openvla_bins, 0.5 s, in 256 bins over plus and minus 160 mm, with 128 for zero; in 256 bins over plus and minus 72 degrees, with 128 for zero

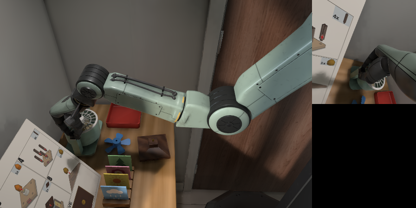R -274 95 755, 1 76 65, -90 -28 34, 7, tips 20 38 149, 21 74 150, 8 53 79, -13 50 70. Base. Camera 1426, 0 -76 -65

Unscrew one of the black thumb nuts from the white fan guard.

128 128 128 128 91 96 0 128 128 128 128 128 128 128 128 128 128 129 126 128 128 128
